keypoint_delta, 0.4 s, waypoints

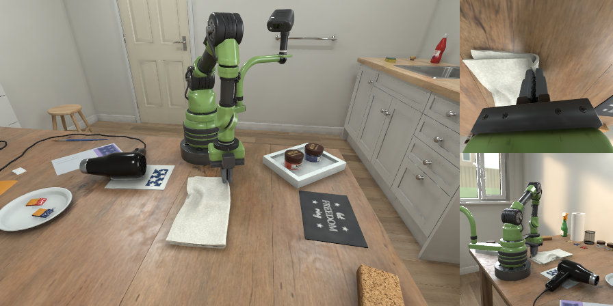R -9 390 562, 0 100 0, 98 0 19, 4. Camera 424, 0 48 88, 100 0 0

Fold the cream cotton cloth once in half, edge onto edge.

R491450490505500503497500497
